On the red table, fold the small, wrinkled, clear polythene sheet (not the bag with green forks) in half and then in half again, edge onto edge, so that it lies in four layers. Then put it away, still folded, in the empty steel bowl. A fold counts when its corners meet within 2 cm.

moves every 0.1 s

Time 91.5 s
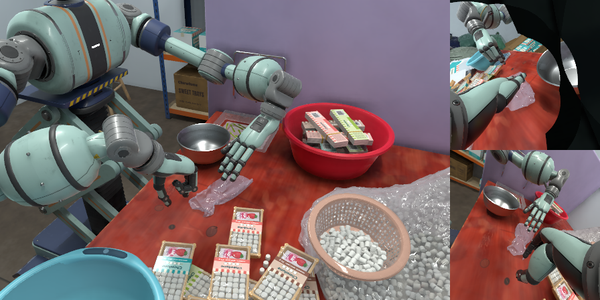C534 R473625391498600500578501563016t515525624i515569625m506544574r490540566e377594358 L517635435503600506573494568030t555396575i526356597m504346602r482355597e490595513

R480501487500497501500 L495522503496500500500
R480501487500497501500 L495519503
R503499504500500500500 L499500502500500500500
L499502502
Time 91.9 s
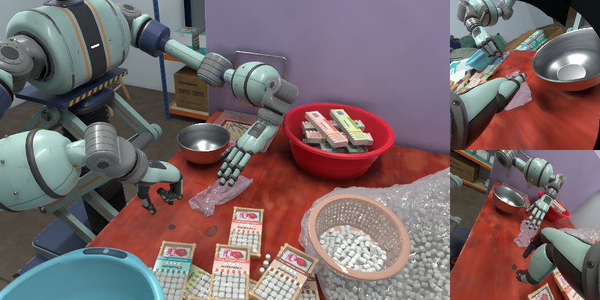C534 R468626387497600501576502565016t515525624i515569625m506544574r490540566e373593358 L516639435503600504573495569030t555396575i526356597m504346602r482355597e490599515

R506499506500501500500
hold
hold
hold
L498500501
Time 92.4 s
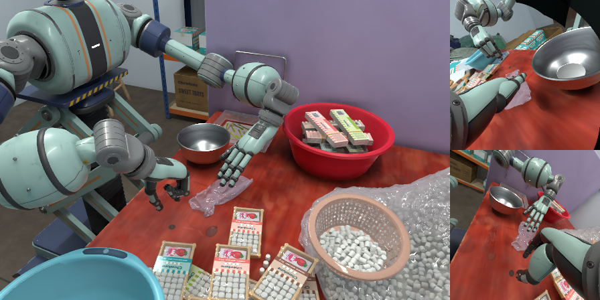C534 R470626388497600501577502564016t515525624i515569625m506544574r490540566e374593358 L516639435502600504573495569030t555396575i526356597m504346602r482355597e490599515

L498502501
L498502501
L498502502
L497502502
